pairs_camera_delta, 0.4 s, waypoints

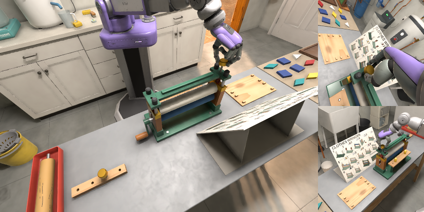R 243 -169 533, 7 64 77, 86 35 -37, 24, tips 14 27 122, 24 65 123, 6 66 123, -8 28 64, -17 31 56. Base. Camera 586, -7 -65 -76

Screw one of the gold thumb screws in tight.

position x=-1 y=+0 z=+0 rotation rx=+1.2 ry=+12.0 rz=+14.2 grip=-15 thumb thumb_x=+3 thumb_y=+22 thumb_z=-8 index index_x=-2 index_y=-12 index_z=-3 middle middle_x=+0 middle_y=-14 middle_z=-5 ring ring_x=+0 ring_y=+0 ring_z=-1 little little_x=+0 little_y=+0 little_z=+1 | base forward=+0 left=+0 turn_left=+0.0
